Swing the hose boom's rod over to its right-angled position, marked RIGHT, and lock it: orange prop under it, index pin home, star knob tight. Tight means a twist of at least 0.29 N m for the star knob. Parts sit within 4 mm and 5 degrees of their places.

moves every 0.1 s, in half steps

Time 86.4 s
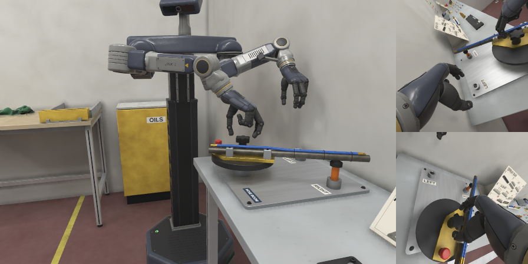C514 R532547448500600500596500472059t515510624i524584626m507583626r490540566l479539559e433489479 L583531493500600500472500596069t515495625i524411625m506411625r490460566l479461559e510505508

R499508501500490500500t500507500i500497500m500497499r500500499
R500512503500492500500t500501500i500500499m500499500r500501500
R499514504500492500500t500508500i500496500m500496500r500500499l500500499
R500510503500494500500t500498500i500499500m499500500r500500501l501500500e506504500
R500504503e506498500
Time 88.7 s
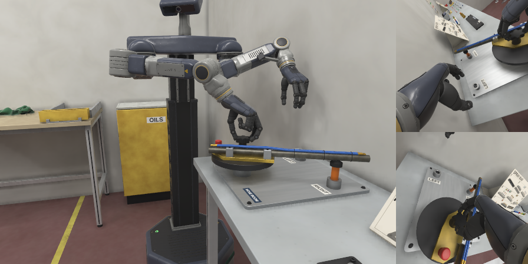C514 R532551449500600500598500479034t514525624i525573625m506574625r490540562l479539556e433492479 L583531493500600500472500596069t515495625i524411625m506411625r490460566l479461559e510505507

R497498503t504526492i497483496m500484496r500500497l500500498
Rt505531489i497481495m500482494r500500497l500501498
Rt505535487i497479494m500480493l500501498
Rt506536485i497478493m499479492r500501497l500501498
Rl500501498
hold
Rr499501499l500501499
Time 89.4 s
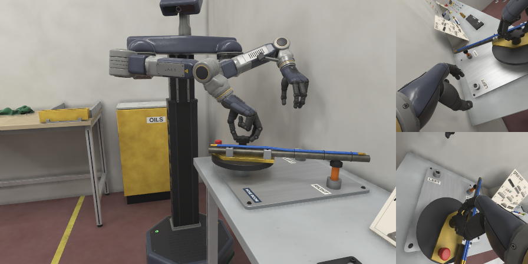C514 R532550449500600500598500480034t514525624i524572625m505574625r490541557l478541552e433492479 L583531493500600500472500596069t515495625i524411625m506411625r490460566l479461559e510505507

hold
R496498501499506501500
R496498501500512500500r500502499
R496498501500518500500
R496498501500520500500
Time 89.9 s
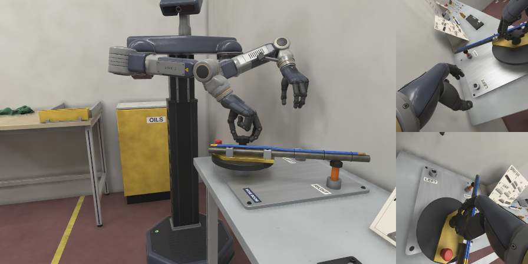C514 R532550449500600500596500471034t513525623i525572625m505574625r490543556l478542551e433490479 L583531493500600500472500596069t515495625i524411625m506411625r490460566l479461559e510505507

R496498501500522500500
R496498501499522501500
R496498501499520501500e509474503
R496498501500516500500t509536486
R496498501500510500500
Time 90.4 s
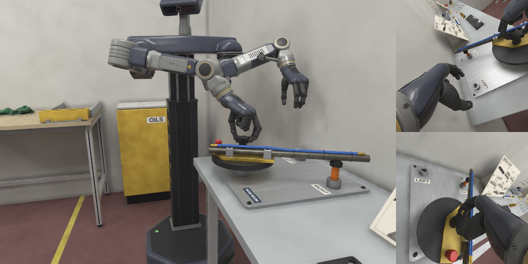C514 R532551449500600500590500456033t511525623i525572625m505574625r490543556l478542551e433485479 L584531493500600500472500596069t515495625i524411625m506411625r490460566l479461559e510505507

hold
Rt511536485
hold
hold
R496498501500508500500
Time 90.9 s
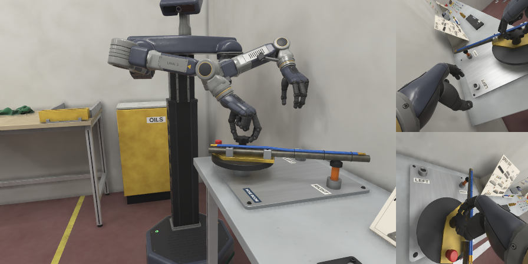C514 R532551449500600500589500455034t512525623i525572625m505574625r490543556l478542551e433485479 L584531493500600500472500596069t515495625i524411625m506411625r490460566l479461559e510505507

R497498500500514500500
R496498501500520500500t512536485i496478493
R496498501500526500500
R496498501500528500500
R497498503499528501500e521472507
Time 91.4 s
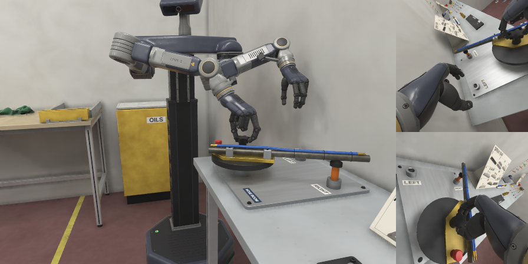C514 R532551449501600500579499439033t511525623i525572625m506574625r490543556l478542551e435480480 L584531493500600500472500596069t515495625i524411625m506411625r490460566l479461559e510505507

R496498501499528501500
R496496501500528500500t515536485i496478493
R496496501500524500500
R496496501500520500500t518536485
hold
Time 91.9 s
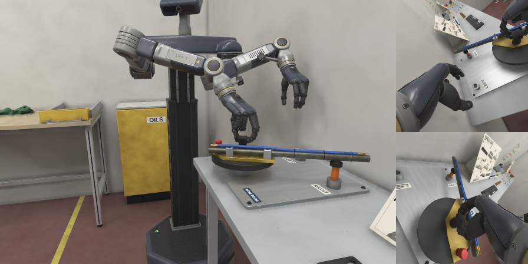C514 R532551449501600500568499426033t508525623i525572625m506575625r490543556l478542551e439476481 L584531493500600500472500596069t515495625i524411625m506411625r490460566l479461559e510505507

hold
Rt520537485i495477493m499478492
hold
Rt515529490i496483495m499483494
Rt506510498i499494499m500494499
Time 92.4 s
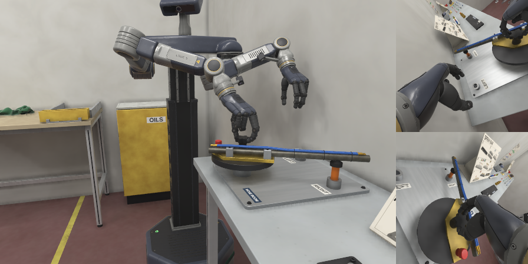C514 R532551449501600500568499427033t509525623i524572625m506575625r490543556l478542551e439476481 L584531493500600500472500596069t515495625i524411625m506411625r490460566l479461559e510505507

Rt500499500i501501500m500501500
Rt500498500i500502500m500502500
Rt501497500i500503500m500502500
Rt501496500i499503500m500503500
Rt504486501i499510500m500510500r500498504l501498502
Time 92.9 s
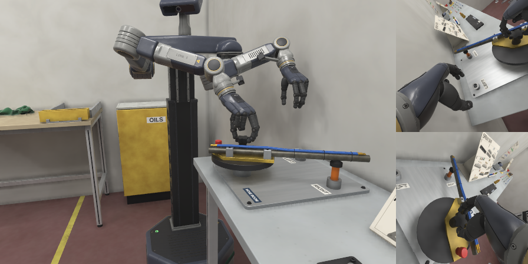C514 R532550449501600500566499425041t508522623i526576625m506578626r490543556l478542551e439476482 L583531493500600500472500596069t515495625i524411625m506411625r490460566l479461559e510505507

Rt506485501i498511500m500507500r500499504l500499503
Rt506491501i499506500m500502500r500498507l500498506
Rt503499500i499499500m500497500r500500504l500500504
Rr500500504
Rr500500502l501500502
Rr500500502l500500502
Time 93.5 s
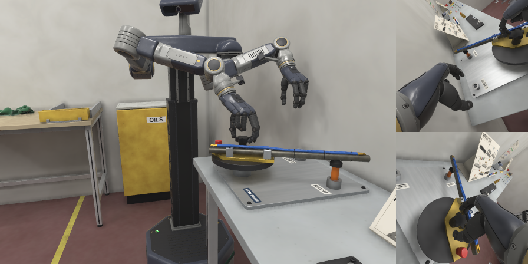C514 R532550449500600500566499425057t514511624i524583626m506582626r490541564l478540558e440475482 L583531493500600500472500596069t515495625i524411625m506411625r490460566l479461559e510505507

hold
Rr500499501l500500501
Rr500499501
hold
Rr500500501l501499501
hold
Rm500501500 Lt500502500i500498500m500499500
R499492501
R500484503t501499501i500501500 Lt500503500i500497500m500497500
R500478503e501486504 Lm500498500
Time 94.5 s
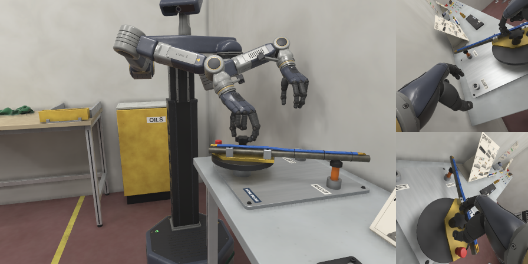C514 R532549449500600500566499425057t514511624i524583626m506583626r490540566l479539560e439475482 L583531493500600500472500596072t515496625i524410625m506410625r490460566l479461559e510505507

R497474503t501498500i500502500m500501500 Lt500503500i500498500m500497500
R497470503
R500470503t500498500i500502500m500503500 Lt500502500i500498500m500498500
R501470501
R499472501t500497500i500503500m500504500 Lt500502500i499497500m500498500
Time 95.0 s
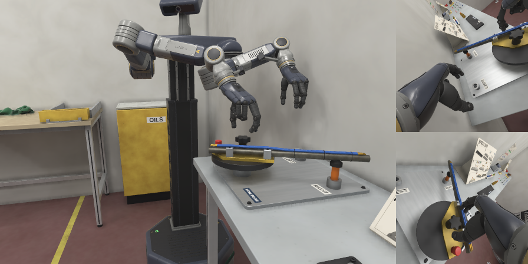C514 R532541449501600500566499425062t515508625i524585626m506585626r490540566l479539560e439471483 L583531493500600500472500596079t515500625i524407625m506406625r490460566l479461559e510505508

R493472504500502500500
R487472507t500496500i500504500m500504500 Lt500503500i500498500m500497500
R477472511500502500500
R470474516500504500500t500496500i500504500m500504500e469498500 Lt501502500i500498500m500497500
R463474517500504500500t500497500e460508497
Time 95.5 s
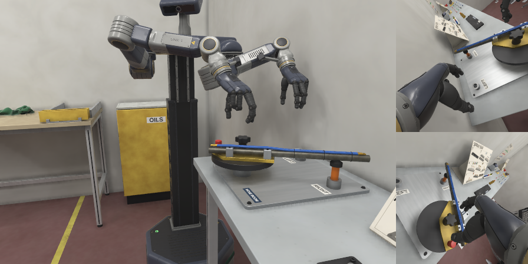C514 R528534451501600499564499423072t515503625i524590626m506590626r490540566l479539560e433468484 L583531493500600500472500596085t515504625i524404625m506403625r490460566l479461559e510505507

R456478519501504501500t500495500i500505500m500505500e455512497 Lt500502500i500497500m500498500
R448478522500506500500e449516498
R444480526500508500500t500495500i500505500m500504500e445514502 Lt500502500i500498500m500498500
R439482527500508500500m500503500e445514505
R437484527501508501500t500495500i500505500m500505500e442514507 Lt500502500i500498500m500497500
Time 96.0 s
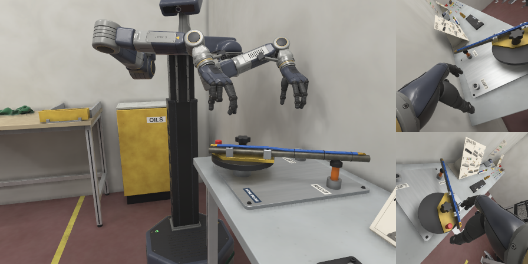C514 R513528457501600499559499419085t515496625i524597626m506596626r490540566l479539560e418471484 L583531493500600500472500596092t515506625i524400625m506400625r490460566l479461559e510505507

R434486527501508501500e441520509 Lm500498500
R432486529501508501500t500496500i500504500m500505500e441524512 Lt500502499i500498500m500498500
R434488530500508500500i500503500e441532512
R435492529500506500500t500496499i500504499m500504500e444534515 Lt500503499i500499500m500498500
R439494527501506501500t500497499e452536514 Li500499500
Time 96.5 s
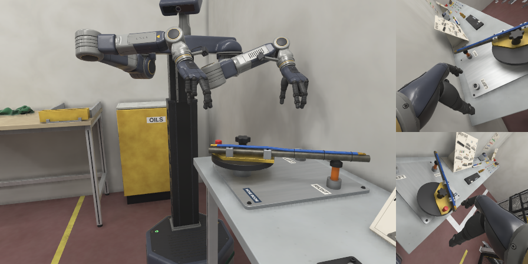C514 R495525464501600499553499415096t515491624i524603625m506603626r490540566l479539560e401478488 L583530493500600500472500596096t515509624i524397625m507398625r490460566l479461559e510505507

R446494526501506501500t500497499i500503499m500504500e460532514 Lt500502500i500498500m500497500
R456496522501506501500 Lt500501500
R465498519500504503500 Lt500502500i500498499m500497500
R482498513t500499500
R494498506500502500500
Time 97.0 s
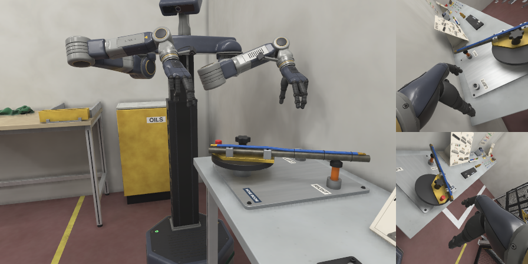C514 R484524469500600499549499413096t515488623i524605624m506607626r490540566l479539560e392482492 L583530493500600500472500596096t515512623i524395624m507394625r490460566l479461559e510505507

Li500499500
hold
hold
hold
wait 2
R503500503 L503500503
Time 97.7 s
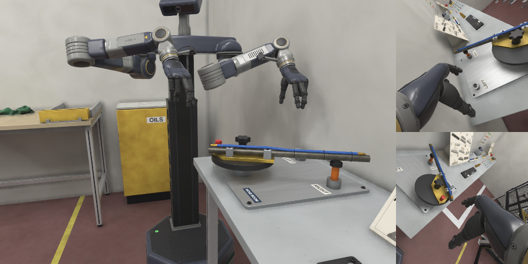C514 R484524469500600500549499413096t515488623i524605624m506607626r490540566l479539560e392482492 L583530493500600500472500596096t515513623i524394624m507393625r490460566l479461559e510505508

hold
hold
hold
L500500503
hold
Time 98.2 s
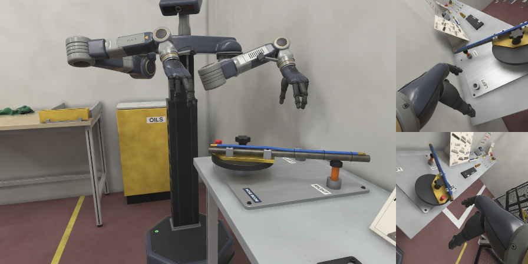C514 R484524469500600500549499413096t515488623i524605624m506607626r490540566l479539560e392482492 L583531493500600500472500596096t515513623i524394624m507393625r490460566l479461559e510505507

hold
hold
hold
hold
hold
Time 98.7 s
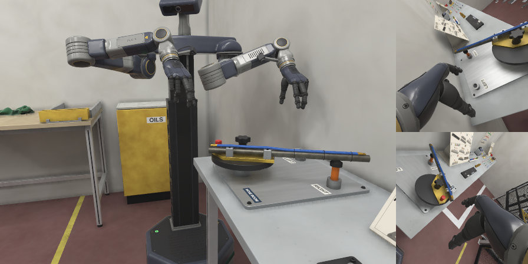C514 R484524469500600500549500413096t515488623i524605624m506607626r490540566l479539560e392482492 L583531493500600500472500596096t515513623i524394624m507393625r490460566l479461559e510505507

done
